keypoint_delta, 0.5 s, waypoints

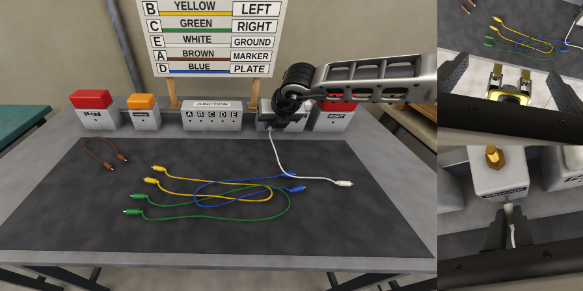R 162 334 455, 0 87 50, 100 0 0, 12. L -106 -44 308, 0 100 0, 100 0 0, 110. Base. Head 0 43. Camera 386, 0 68 73, 100 0 0

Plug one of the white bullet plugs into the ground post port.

R500500504511500500488500500 L500500500 B500500500
